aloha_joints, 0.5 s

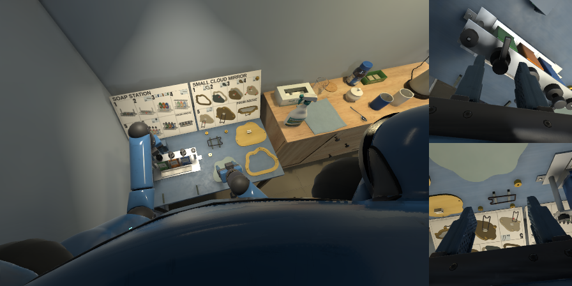R joints -29 -32 116 -21 -49 35, 351 -136 136, 63 3 -78, -5 100 0, 70. L joints -5 8 94 0 -102 -150, 485 181 162, 0 0 -100, 42 -91 0, 43. Torso joints 845. Base. Camera 91 -15 951, 44 -11 -89, -24 -97 0
[-0.086, 0.141, 1.640, -0.002, -1.780, -2.622, 0.45, -0.502, -0.562, 2.019, -0.367, -0.861, 0.602, 0.74, 0.845, 0.000, 0.000, 0.000]

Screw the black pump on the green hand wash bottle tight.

[-0.086, 0.142, 1.653, -0.001, -1.795, -1.575, 0.45, -0.502, -0.562, 2.019, -0.367, -0.861, 0.602, 0.74, 0.845, 0.000, 0.000, 0.000]
